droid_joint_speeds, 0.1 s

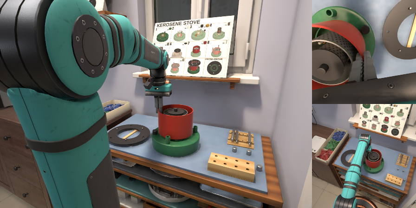R joints -25 -10 110 0 80 3, 505 204 175, 0 -1 -100, -38 93 -1, 3. Camera -87 -268 449, 73 61 -31, 63 -78 -3

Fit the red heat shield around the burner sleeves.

[0.00, 0.01, 0.06, 0.00, -0.07, 0.00, 1.00]
